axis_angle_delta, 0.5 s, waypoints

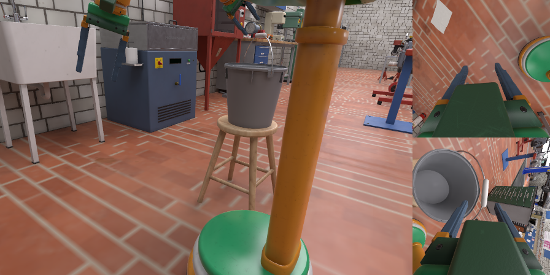R 267 -398 875, -31 -74 -60, -41 -46 79, 64. L 332 273 724, 29 14 -95, -54 -80 -28, 64. Camera -214 631 796, 51 -78 -35, -83 -56 4

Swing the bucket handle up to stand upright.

right position: 2.8 3.2 1.6; rotation: 0.99 -0.17 0.04 0.2
left position: 0.0 0.0 0.0; rotation: -0.81 -0.39 -0.43 0.1
